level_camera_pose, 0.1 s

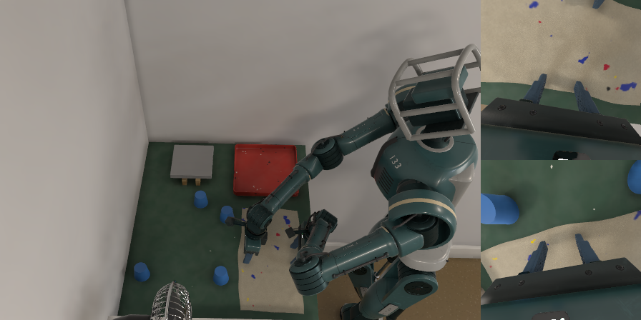R 34 1576 978, -17 99 1, 6 0 100, 55. L 191 1575 970, -37 93 2, 5 0 100, 55. Base. Camera 2421, 1 75 66, 100 -1 0
R509894495483599501506500600055 L548894493463593502505500600055 B500500500

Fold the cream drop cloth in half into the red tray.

R508896495483599501506500600055 L548895493463593502506500600055
